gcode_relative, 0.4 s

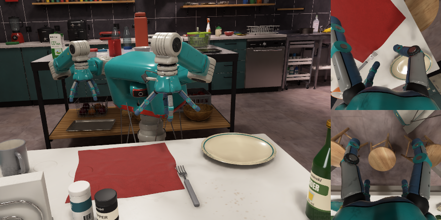R 447 8 102, 0 0 -100, 0 100 0, 126, tips 0 -73 123, 72 0 123, 0 72 123, -72 0 123. L 533 560 143, -1 -1 -100, -68 -74 1, 47, tips 0 31 123, 96 0 108, 0 -30 123, -95 0 110. Camera 1182 1079 426, -74 -60 -31, -63 78 -3

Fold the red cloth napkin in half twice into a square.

T1 G91 G1 X-0.1 Y0.7 Z0.3
T2 G91 G1 X29.6 Y19.2 Z-67.4 A0.1 B-0.4 C0.9 S47.1
